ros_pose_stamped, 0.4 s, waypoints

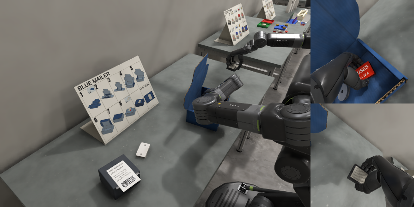R 432 -463 924, 0 0 -100, 100 -9 0, 49, tips 15 14 125, 21 78 125, 4 78 126, -12 78 121, -28 74 109. L 429 -159 801, 1 0 -100, -100 4 -1, 45, tips 15 -18 124, 21 -77 125, 4 -77 125, -13 -77 122, -28 -73 110. Base. Camera 80 826 1550, 48 -64 -60, -80 -61 1
right_pose: {position: {x: 0.4323, y: -0.4625, z: 0.9243}, orientation: {x: -0.738, y: -0.675, z: -0.003, w: 0.000}}
right_gripper: {position: 0.0486}
right_thumb: {thumb_x: 0.0150, thumb_y: 0.0142, thumb_z: 0.1246}
right_index: {index_x: 0.0209, index_y: 0.0775, index_z: 0.1254}
right_middle: {middle_x: 0.0043, middle_y: 0.0780, middle_z: 0.1258}
right_ring: {ring_x: -0.0123, ring_y: 0.0780, ring_z: 0.1214}
right_little: {little_x: -0.0276, little_y: 0.0741, little_z: 0.1094}
left_pose: {position: {x: 0.4289, y: -0.1593, z: 0.8010}, orientation: {x: -0.693, y: 0.721, z: -0.002, w: 0.002}}
left_gripper: {position: 0.0446}
left_thumb: {thumb_x: 0.0150, thumb_y: -0.0175, thumb_z: 0.1240}
left_index: {index_x: 0.0211, index_y: -0.0771, index_z: 0.1254}
left_middle: {middle_x: 0.0041, middle_y: -0.0772, middle_z: 0.1253}
left_ring: {ring_x: -0.0128, ring_y: -0.0769, ring_z: 0.1215}
left_little: {little_x: -0.0275, little_y: -0.0735, little_z: 0.1096}
base: {forward: 0.0000, left: 0.0000, turn_left: 0.000}

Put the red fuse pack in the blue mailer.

right_pose: {position: {x: 0.4319, y: -0.4625, z: 0.9245}, orientation: {x: -0.738, y: -0.675, z: -0.003, w: 0.000}}
right_gripper: {position: 0.0337}
right_thumb: {thumb_x: 0.0163, thumb_y: 0.0358, thumb_z: 0.1216}
right_index: {index_x: 0.0207, index_y: 0.0649, index_z: 0.1233}
right_middle: {middle_x: 0.0042, middle_y: 0.0733, middle_z: 0.1248}
right_ring: {ring_x: -0.0119, ring_y: 0.0747, ring_z: 0.1213}
right_little: {little_x: -0.0275, little_y: 0.0739, little_z: 0.1094}
left_pose: {position: {x: 0.4280, y: -0.1591, z: 0.7964}, orientation: {x: -0.693, y: 0.721, z: -0.002, w: 0.000}}
left_gripper: {position: 0.0297}
left_thumb: {thumb_x: 0.0148, thumb_y: -0.0367, thumb_z: 0.1201}
left_index: {index_x: 0.0208, index_y: -0.0649, index_z: 0.1234}
left_middle: {middle_x: 0.0042, middle_y: -0.0712, middle_z: 0.1242}
left_ring: {ring_x: -0.0122, ring_y: -0.0738, ring_z: 0.1218}
left_little: {little_x: -0.0275, little_y: -0.0733, little_z: 0.1096}
base: {forward: 0.0000, left: -0.0001, turn_left: 0.000}
